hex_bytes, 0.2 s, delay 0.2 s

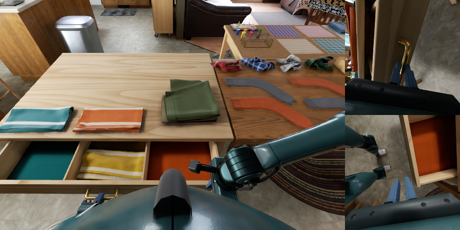R 117 528 168, -14 99 7, 1 -7 100, 14. L -283 710 195, 0 57 82, 0 82 -57, 12. Base. Head 0 48. Camera 1421, 0 74 67, 100 0 0

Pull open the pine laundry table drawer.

800800800800800800DEE80C86E762800800800FF8800800800800800
